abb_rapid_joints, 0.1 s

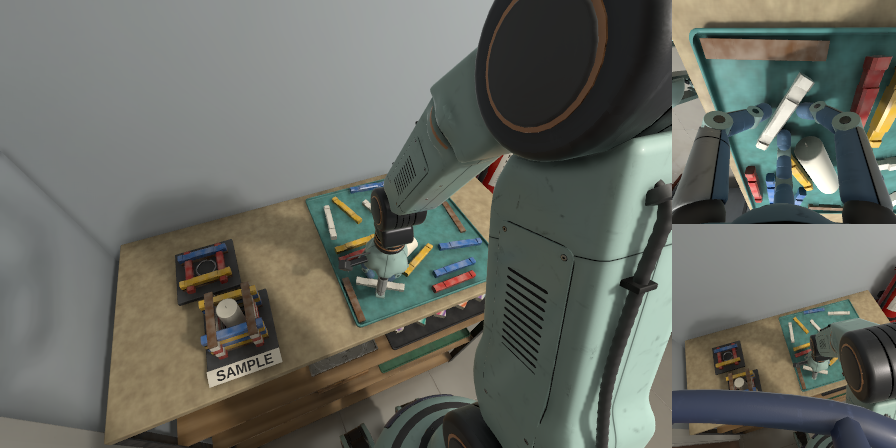R joints 6 14 136 2 23 24, 317 -37 917, 0 0 -100, 85 -53 0, 33, tips 0 -24 146, 21 13 147, -21 12 147. Torso joints 287. Base. Head -22 51. Camera 43 182 1533, 59 -23 -77, -37 -93 0
MoveAbsJ [6.3,13.8,135.8,1.9,23.3,23.8], vmax, fine, tool0;
g_MoveTo 33.2;
Set_thumb [0.0,-24.4,146.2];
Set_index [21.4,12.8,146.9];
Set_middle [-21.1,12.3,146.6];
Set_torso [287.1];
Set_base [0.0,0.0,0.0];
Set_head [-21.7,50.8];

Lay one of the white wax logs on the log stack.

MoveAbsJ [6.4,14.0,135.9,2.0,23.0,23.6], vmax, fine, tool0;
g_MoveTo 23.1;
Set_thumb [0.0,-20.4,147.2];
Set_index [16.5,9.8,146.9];
Set_middle [-17.2,9.4,146.6];
Set_base [-0.2,0.1,0.0];
Set_head [-21.6,50.7];
